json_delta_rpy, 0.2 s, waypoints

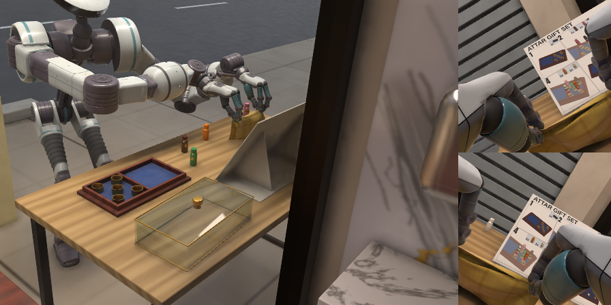R 644 440 107, 43 20 -88, 85 22 47, 0, tips 19 52 151, 26 67 154, 6 65 153. L 603 598 107, 48 4 -88, -85 -22 -47, 0, tips 21 -48 153, 31 -64 155, 6 -60 152. Camera 2057 -652 803, -72 54 -43, 57 82 7

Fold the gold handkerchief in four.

{"right": {"position": {"x": -14.0, "y": -4.1, "z": -5.1}, "rotation": {"roll": -0.3, "pitch": 0.3, "yaw": 0.0}, "thumb": {"thumb_x": 6.4, "thumb_y": 28.2, "thumb_z": -13.6}, "index": {"index_x": 3.4, "index_y": -22.0, "index_z": -10.0}, "middle": {"middle_x": 1.0, "middle_y": -8.2, "middle_z": -3.9}}, "left": {"position": {"x": -13.3, "y": -3.5, "z": -5.1}, "rotation": {"roll": -0.4, "pitch": 0.7, "yaw": 0.2}, "thumb": {"thumb_x": 4.2, "thumb_y": -36.1, "thumb_z": -16.6}, "index": {"index_x": -2.8, "index_y": 27.1, "index_z": -13.3}, "middle": {"middle_x": 1.3, "middle_y": 5.6, "middle_z": -3.7}}}
